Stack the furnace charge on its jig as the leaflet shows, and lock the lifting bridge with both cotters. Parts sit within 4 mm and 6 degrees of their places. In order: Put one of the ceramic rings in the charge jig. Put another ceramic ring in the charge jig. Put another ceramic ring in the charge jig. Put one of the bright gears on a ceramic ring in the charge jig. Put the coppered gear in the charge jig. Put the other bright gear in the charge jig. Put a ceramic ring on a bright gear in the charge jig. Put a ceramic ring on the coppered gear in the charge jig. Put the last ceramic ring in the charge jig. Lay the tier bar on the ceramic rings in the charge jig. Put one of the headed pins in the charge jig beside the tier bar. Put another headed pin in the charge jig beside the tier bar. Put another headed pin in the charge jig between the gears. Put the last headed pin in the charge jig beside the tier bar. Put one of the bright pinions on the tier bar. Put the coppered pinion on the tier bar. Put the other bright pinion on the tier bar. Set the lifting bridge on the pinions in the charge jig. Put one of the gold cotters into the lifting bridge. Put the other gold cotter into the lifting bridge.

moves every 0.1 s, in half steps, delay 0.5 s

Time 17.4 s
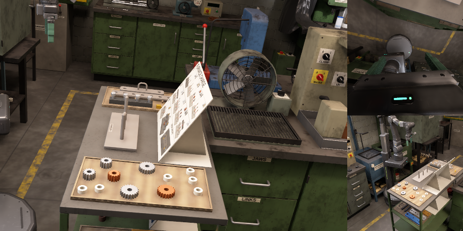C523 R393601632500600500536500407110e301533643

hold
B502497497
B509490490
B517480480
B524470471
B530461463
B535455457
B538452454
B539451453
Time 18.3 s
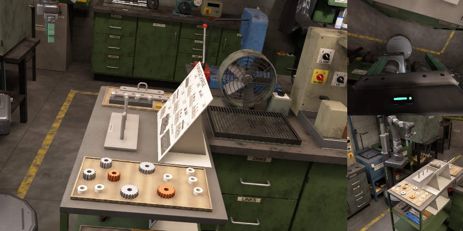C523 R397600627500600500534500406110e306533640

R500500500 B537452454
B534456457
B530462462
B525469469
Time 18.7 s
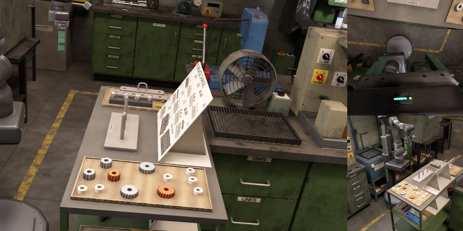C523 R415601602500600500522500402110e327533627

B518478478
B510488489
hold
hold
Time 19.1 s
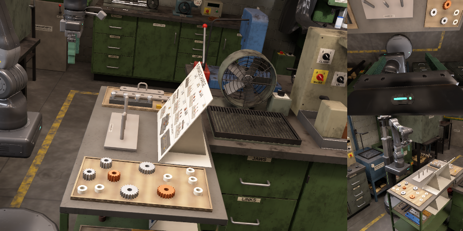C523 R431601574500600500509500400110e346533611

hold
hold
hold
hold
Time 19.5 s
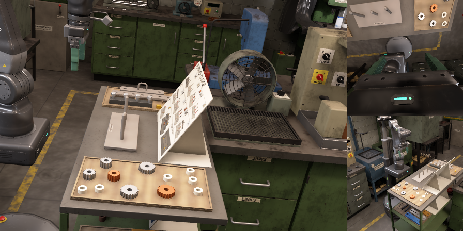C523 R435601565500600500504500400110e352533605

hold
R504504495
R509510488499498502494
R515522476500498506500
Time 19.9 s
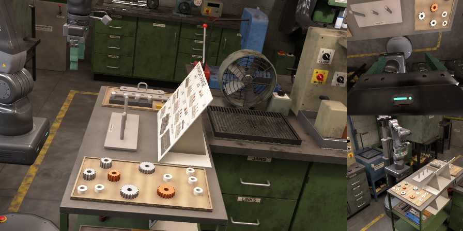C523 R435601565500600500504500400110e352533605

R520532463499498508486
R529542451498496510500
R534550442498494512478
R536556437497494514500
R533556435497494514492
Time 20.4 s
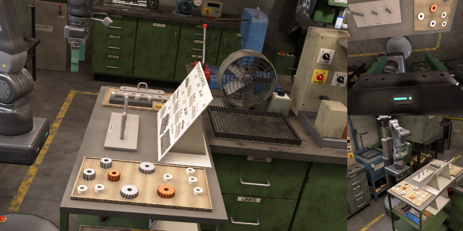C523 R436603563498600500505500400110e356533604

R531554435498494512500
R529550432498496512492
R531550433495496513500
R535552434495494513493
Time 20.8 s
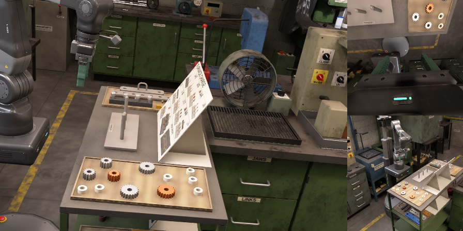C523 R443614550489599499509500400088e374532598

R536552437498494512500
R534550436498494512492
R535548434497494514500
R535546434495494513493
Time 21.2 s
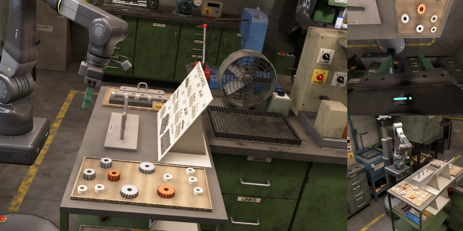C523 R450625535479598497513500401072e393536589

R534550438496494511500
R531550445498494512500
R526554454498496510500
R519556466498498506494
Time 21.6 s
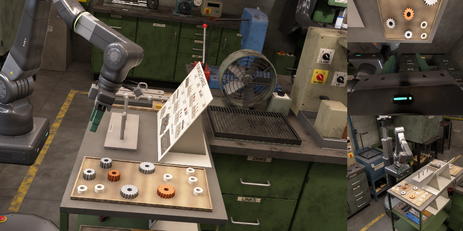C523 R458637520469595495517500402057e411544577

R510554478497498503500
R504552489497498501500
R501546496
R500536500
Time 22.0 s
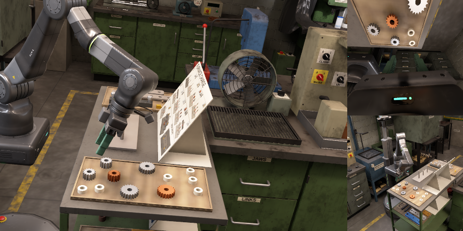C523 R466649508460592492521501402050e426556567

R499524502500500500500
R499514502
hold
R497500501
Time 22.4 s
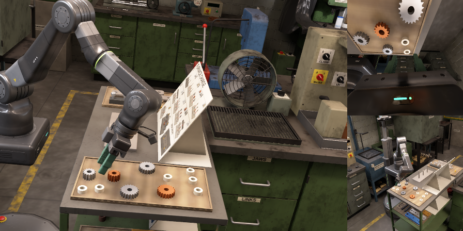C523 R467660504459591491522500402044e431562563

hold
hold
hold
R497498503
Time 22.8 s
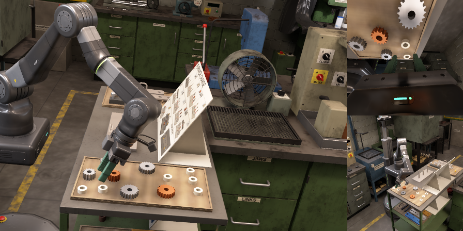C523 R468664504459591491522500402044e433563562

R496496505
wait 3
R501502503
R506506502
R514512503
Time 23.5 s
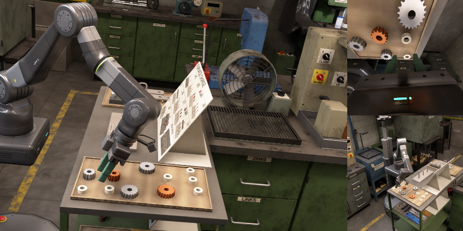C523 R467664504459591491522500402044e433563563

R518518503
R523524502
R521528501
R517526500
R509524499
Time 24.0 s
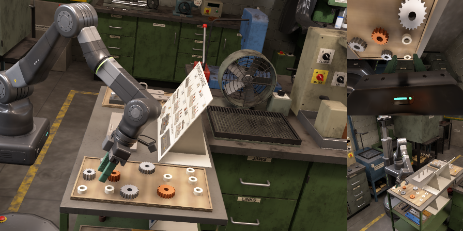C523 R469665504459591491522500402044e434565562

R503520499
R498516499
R497510501
R497504501
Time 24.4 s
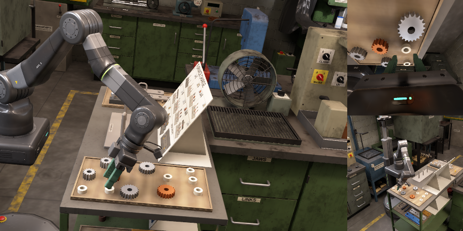C523 R474671504459591491522500403044e439570561

R497500501
hold
hold
R497498501500498500475
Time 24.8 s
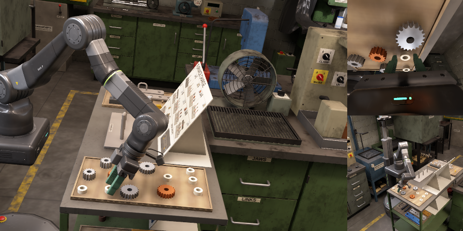C523 R475676504459591491522500402044e440572560

hold
hold
hold
hold
hold
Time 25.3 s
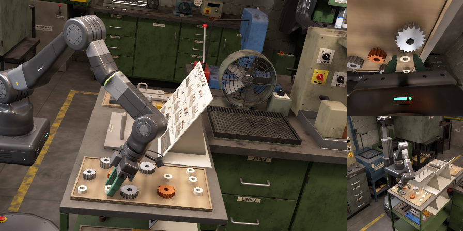C523 R474676504459591491522500403044e440572560

R499496504
R499492502500500500492
R497484501
R497474501
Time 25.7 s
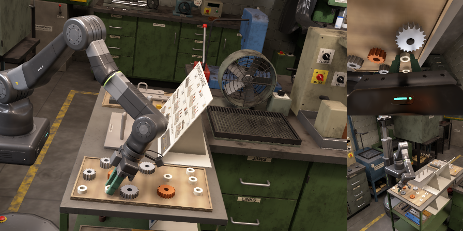C523 R474676504459591491523500403027e440572560

R498462510500502500500
R497452518
R496448533500504500500
R495448549500506500500
R495448564500506500500
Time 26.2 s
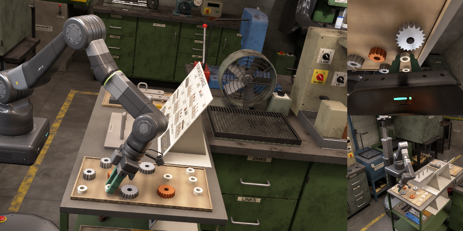C523 R474674504459591491523501403027e439571561

R494448574500508500500
R493448583500508500500
R494446585500508500500
R493444583500510500500
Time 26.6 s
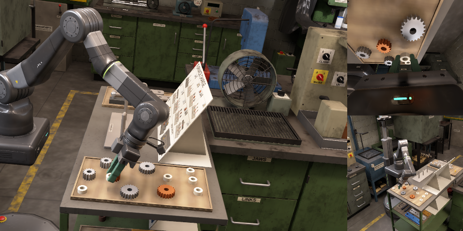C523 R474664509459591492521500402027e436564566

R489444581502510501500
R490446584502508501500
R493450587500508500500
R495462588500506500500
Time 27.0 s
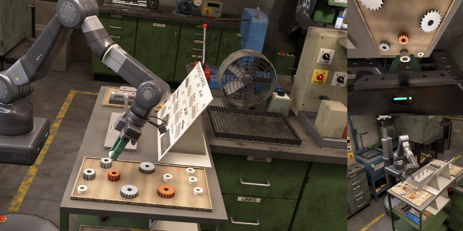C523 R473653525458591493515500401027e429555576

R495476588502504501500
R496488590502504501500
R496498590500502500500
R496504592
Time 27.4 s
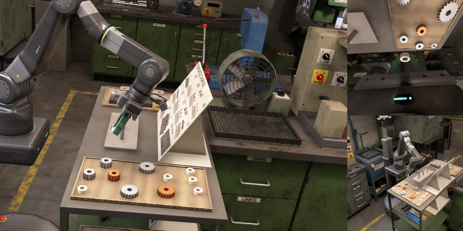C523 R472641543458591496509500400027e421548586

R499506596
R499506596
R499506594
R500508592
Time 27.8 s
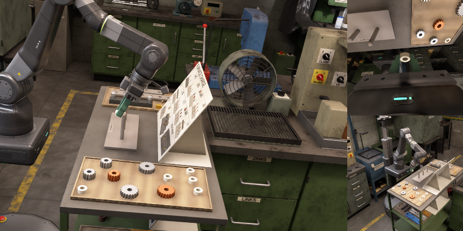C523 R472637563458591497506500400027e417544594

R498508593
R494508596
R493506600
R494506598
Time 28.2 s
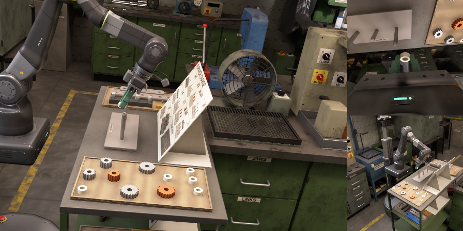C523 R472638583458591497506499400027e415543602

R494504590
R496508575
R496512558
R495516541
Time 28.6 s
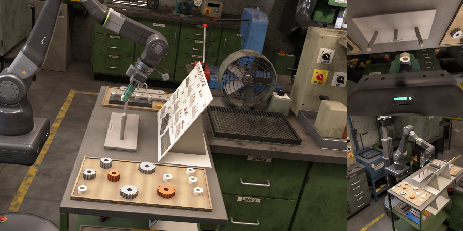C523 R472640604458591497506499400027e414543610

R497516525
R496514511
R497510503
R497506501
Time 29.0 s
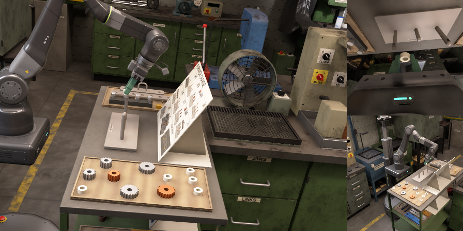C523 R471642623458591497506499400027e415544617

hold
hold
hold
hold
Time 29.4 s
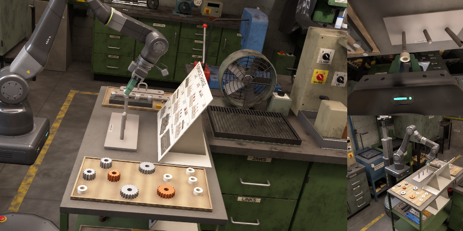C523 R471646628458591497506500400027e416545619

hold
R498498495
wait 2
R498500499
hold
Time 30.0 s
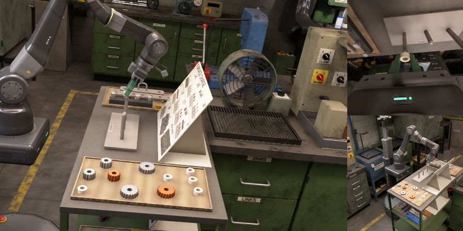C523 R471646628458591497506500400027e416546619

hold
hold
R498500499
R500502500500502500500
R500504500
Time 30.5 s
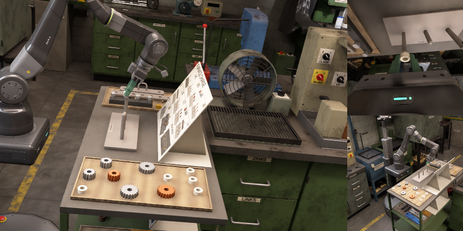C523 R471646628458591497506500400027e416546619

R498508499
R496514499
R498518499
R498520499
R496524499
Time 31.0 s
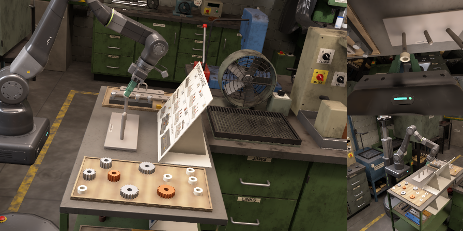C523 R471647628458591498505500400027e417546619

R494530498
R497534497
R499534497
R499534497
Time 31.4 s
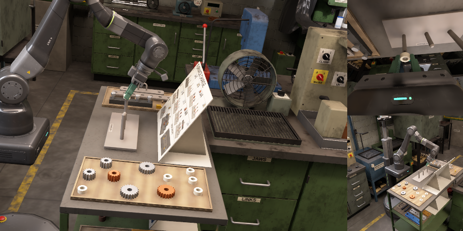C523 R471651628458591498505500400027e419547619

R499534497
R499536497
R498538499
R498536499
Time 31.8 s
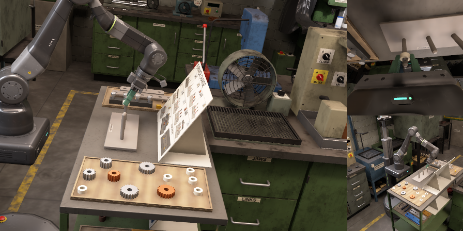C523 R471659628457590498505500400027e422549620

R498530499
R498522499
R500514500
R498510499
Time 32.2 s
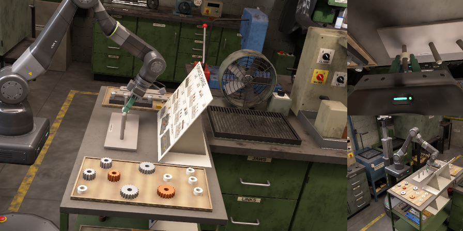C523 R471667628457590498505500400027e426552622

R498506499
R499502497
hold
hold
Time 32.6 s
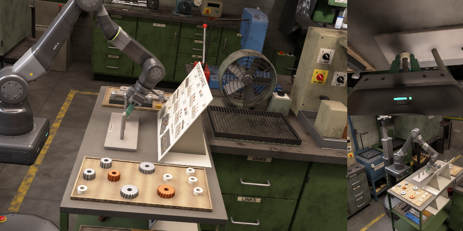C523 R471672628458591498505500400027e429554623

R498500499
R498502499
R499502497
R501500498502500501517
hold
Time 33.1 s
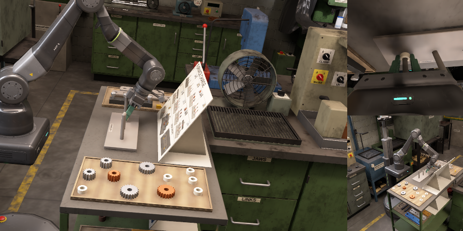C523 R471673628458591498505500400027e430555623

hold
hold
hold
hold
hold
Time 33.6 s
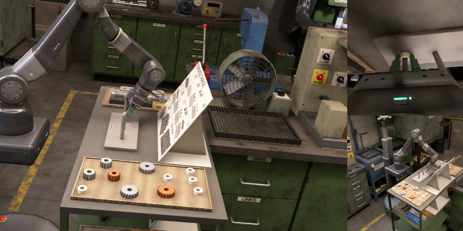C523 R471674628457590498505501400027e430555623

R498496499
R500490500
R506482500
R511474500
R514462497
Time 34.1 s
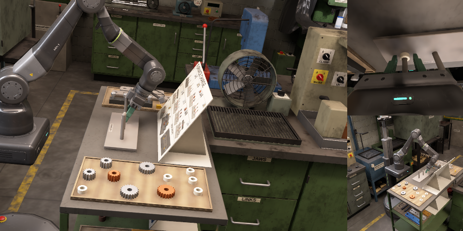C523 R471674628457590498505500400044e430555623

R516452497
R517442495
R514434490
R513430488
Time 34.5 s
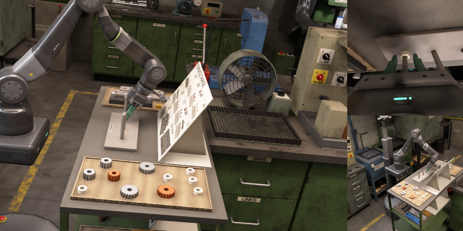C523 R473670628457590498505500400044e429554622

R511430487
R507438488
R503450491
R502464494
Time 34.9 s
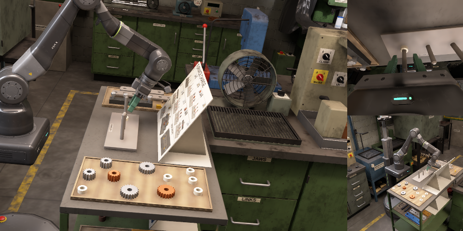C523 R477658627457590498505501400044e426551620

R501476496
R501486498
hold
hold
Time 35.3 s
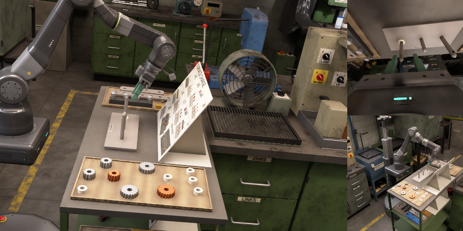C523 R479645624458591498505501400044e422548618

hold
R501500492500504500500
R503500480500508500500
R506498466500514500500
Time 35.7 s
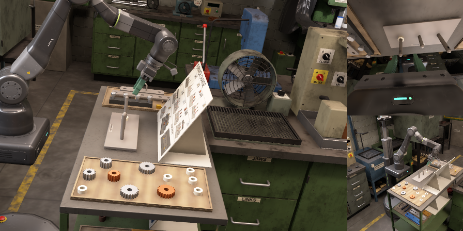C523 R479641624457590498505500400044e421548617

R508496454499520497500
R514496435499526497500
R515498418500530500500
R517498413500534500500
R517498414500536500500
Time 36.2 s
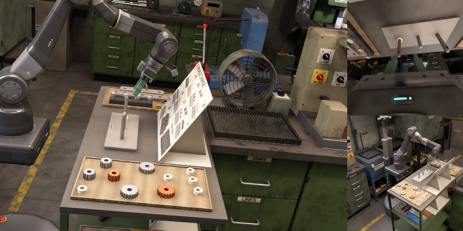C523 R480641620457590501499500400044e422548615

R514496416500536500500
R516496416500534500500
R518496417500534500500
R519498415498536499500
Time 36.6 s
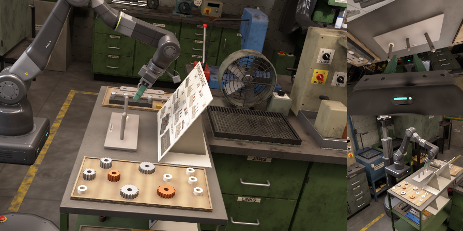C523 R484641604459591510476500403044e424548606

R519500415498536499500
R521500416500534500500
R528504419500534500500
R536510421498536499500
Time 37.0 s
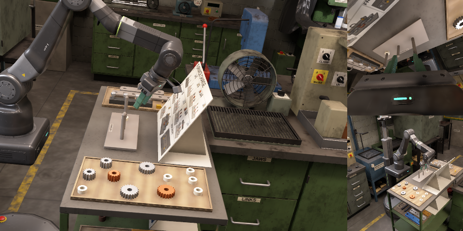C523 R488640585463590521451500413044e427551596

R540520427498536499500
R538526431501534498500
R541534434501534498500
R546538434498536499500
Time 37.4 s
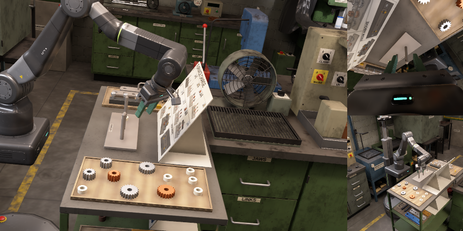C523 R493641567470590530430500429044e432555585

R550542435498536499500
R549542437500536500500
R545540442501532498500
R540536451499526497500
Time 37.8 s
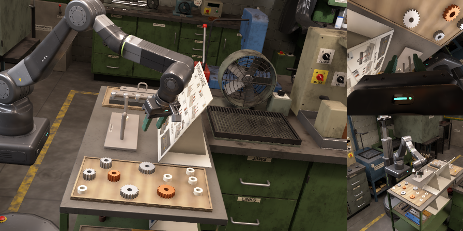C523 R503647551479590537413500450044e439564574

R528536464498520499500
R518538475498514499500
R509534486499508497500
R504528495501504498500
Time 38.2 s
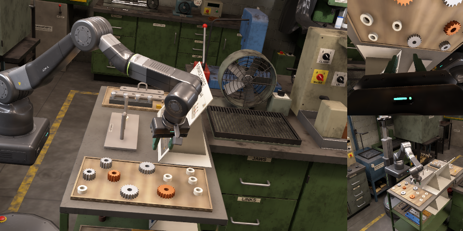C523 R514656536489590541403500475044e446577564

R498518499
R496510500
hold
hold
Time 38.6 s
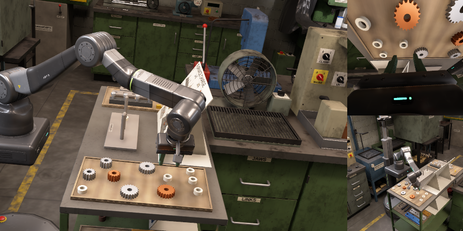C523 R519664530494591542401500486044e450584559

R499498502
hold
hold
hold
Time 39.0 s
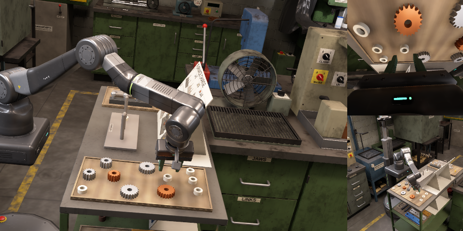C523 R518668530495591542401500487044e450586558

R496498505
R498496506
R499496504
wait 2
R497502501
R499508502
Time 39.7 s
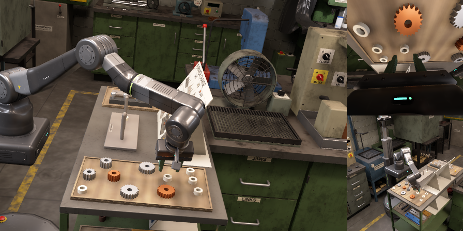C523 R518668530495591542401500487044e450585559

R499516502
R499522502
R497522501
R498520499
R498518499
